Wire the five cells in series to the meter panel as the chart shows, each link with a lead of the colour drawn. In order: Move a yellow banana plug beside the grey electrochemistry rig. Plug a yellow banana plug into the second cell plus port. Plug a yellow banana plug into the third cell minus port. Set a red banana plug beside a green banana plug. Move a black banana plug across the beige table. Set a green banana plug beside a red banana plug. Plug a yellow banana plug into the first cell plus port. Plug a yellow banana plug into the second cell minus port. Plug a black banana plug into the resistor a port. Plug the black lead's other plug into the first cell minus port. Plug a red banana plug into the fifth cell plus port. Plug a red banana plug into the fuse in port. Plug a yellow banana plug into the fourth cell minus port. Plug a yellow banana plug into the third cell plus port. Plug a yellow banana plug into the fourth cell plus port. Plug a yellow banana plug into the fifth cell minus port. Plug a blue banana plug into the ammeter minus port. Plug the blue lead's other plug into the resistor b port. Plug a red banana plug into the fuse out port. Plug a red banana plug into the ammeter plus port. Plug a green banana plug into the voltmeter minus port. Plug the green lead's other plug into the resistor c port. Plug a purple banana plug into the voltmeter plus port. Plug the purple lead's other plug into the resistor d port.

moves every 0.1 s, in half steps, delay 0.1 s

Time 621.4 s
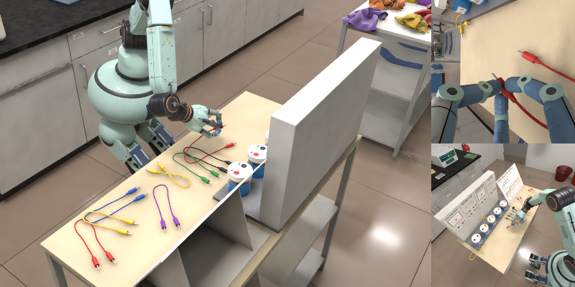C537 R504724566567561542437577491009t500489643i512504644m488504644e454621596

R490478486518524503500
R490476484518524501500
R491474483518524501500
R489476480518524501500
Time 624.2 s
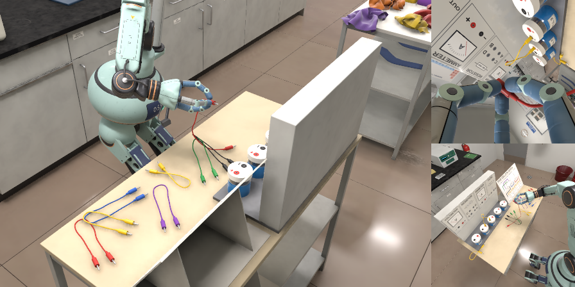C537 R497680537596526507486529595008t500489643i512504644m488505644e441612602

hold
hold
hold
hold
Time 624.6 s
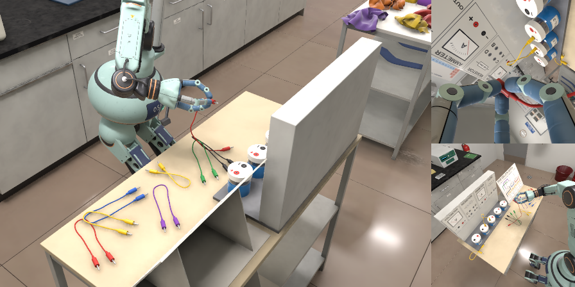C537 R497680537597525507486530594008t500489643i512504644m488505644e441612602

hold
hold
hold
hold
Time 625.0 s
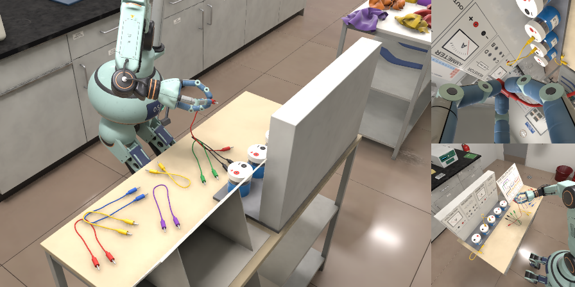C537 R497680537597525507486530594008t500489643i512504644m489505644e441612602

hold
hold
hold
hold
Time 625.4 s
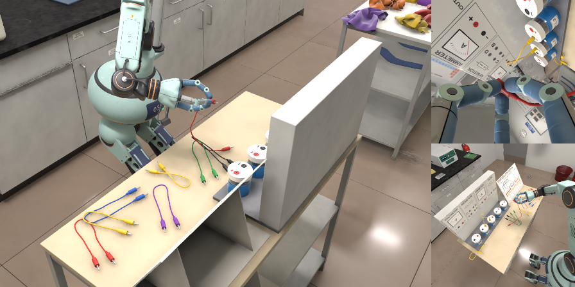C537 R497680537597525507486530594008t500489643i512504644m489505644e441612602

hold
Rt500501500i494499498m505498498
hold
hold
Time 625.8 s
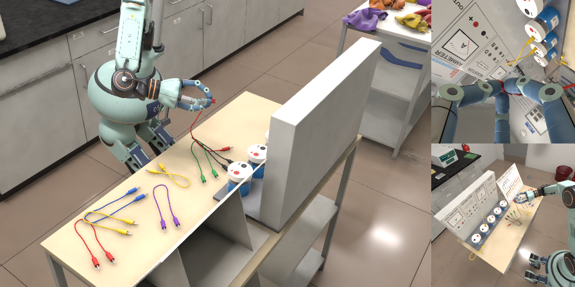C537 R497680537597525507486530594006t500489643i511503644m489505644e441612602

hold
Rt500502500m505498498
Rm503499499
Rt500498504i502502504m498502504
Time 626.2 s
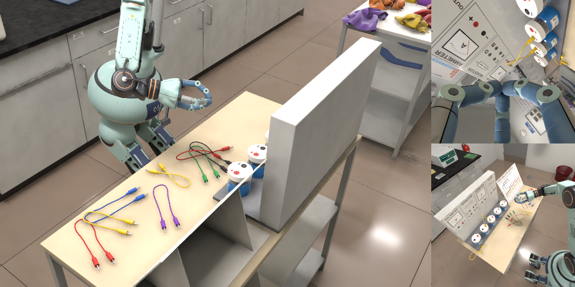C537 R497680537597525507486530594001t500490643i507503643m493503643e441612602

Rt500499503m498502504
Rt500500502i500501503m499501503
Rt500504501i497498501m503499501
Rt500505500i495497500m504498500
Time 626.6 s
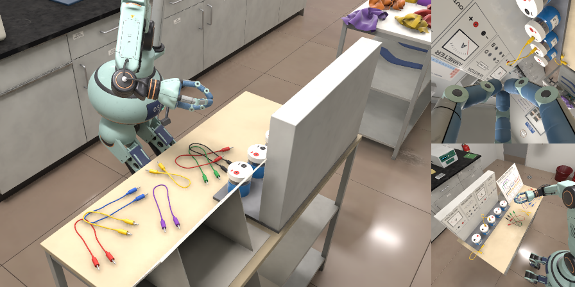C537 R497680537597525507486530594003t500490646i508505647m492505647e441612602

R500500500500504500500t500496500i504502500m496502500
R501502502502508501500i505503499
R505506506503514503500
R508512507505522506500
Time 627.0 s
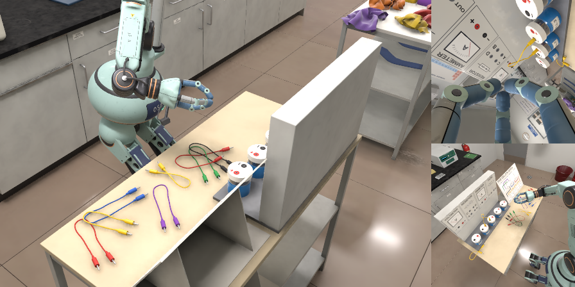C537 R497681537597526501491528595010t500487646i511506646m489506647e441610604

R510516507505528506500t500498500i502501500m498501500
R511518505506532508500
R509520505505534510500t500496500i503502500m497502500
R509520505505534512500t500497500
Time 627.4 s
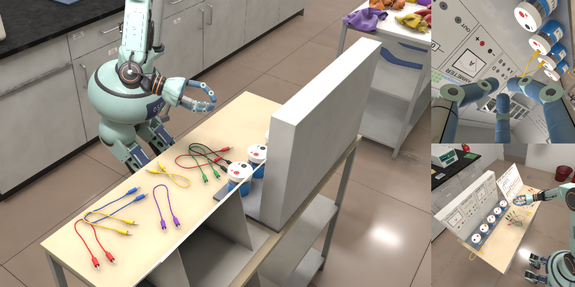C537 R499685537593531480512525596014t500485646i513507646m487507647e443605612

R508520507505532512500t500496500i504503500m496503500
R509520505504532514500t500497500m497502500
R508524507505532516500t500495500i504502500m496502500
R510526509507532517500
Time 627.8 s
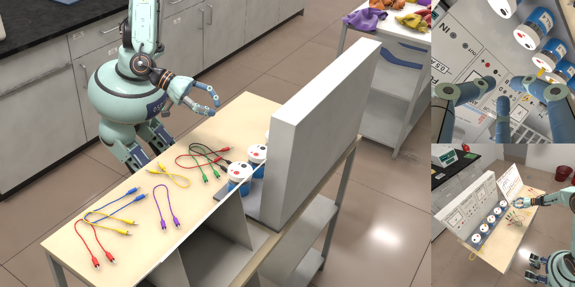C537 R501690538582541461532523592023t500480646i517510646m483510647e446600622

R512524508508532515500t500495500i505502500m496502500
R513524506508530515500t500497500m497502500
R511524505509528517500t500497500i504502500m496502500
R511522503511530518500
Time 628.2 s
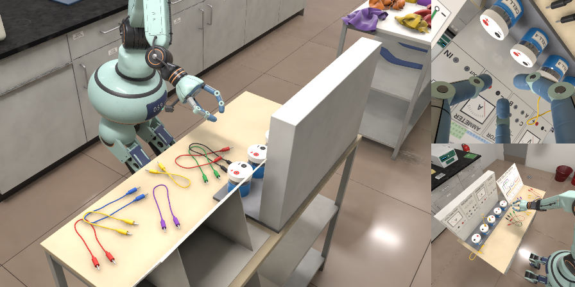C537 R503696539566553447549522584033t500475646i521512646m479512647e449598629

R509524505512530516500
R506530508514528515500
R506532506516526515500
R510528503518526516500
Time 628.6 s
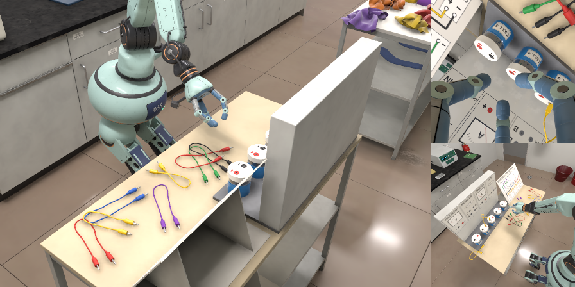C537 R504702540548565441564520574036t500474646i523513646m477513647e452598632

R511524503519528514500
R509522505519526512500
R506524506521526513500
R503526503522526511500
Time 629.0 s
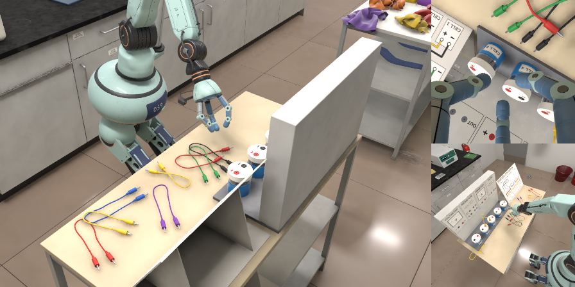C537 R505708541529578444576517563036t500474646i523513646m477513647e455599631

R504524501522526509500
R504522501522524509500
R504522501523524507500
R506522502525524506500
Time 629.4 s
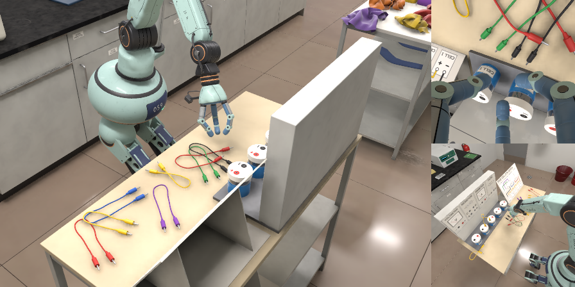C537 R505713542514588454586512550036t500474646i523513646m477513647e460602627

R505520504525522506500
R503520503526522504500
R501520502527522502500
R500520500527522502500
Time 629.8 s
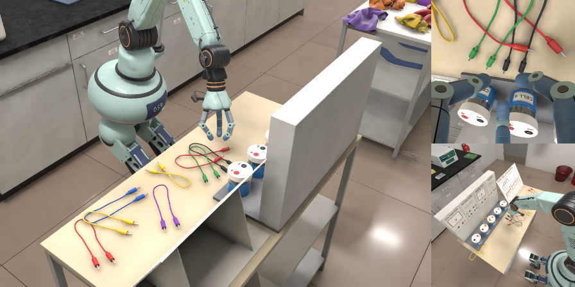C537 R506718543505595471593506536036t500474646i523513646m477513647e464607620

R502520501527520502500
R501520502529520500500
R501528504527518500500
R499542504525514501500
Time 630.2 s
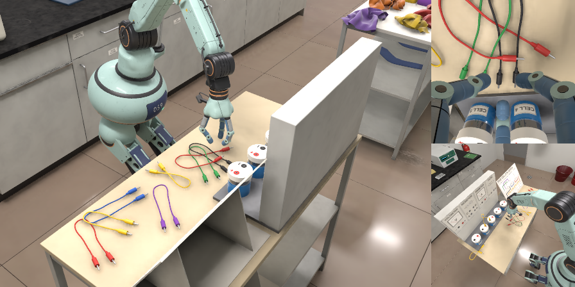C537 R506723544502599490597501523036t500474646i523513646m477513647e466613613

R499546504520508502500
R499540504511504503500
R496526505
R497512503502500501500
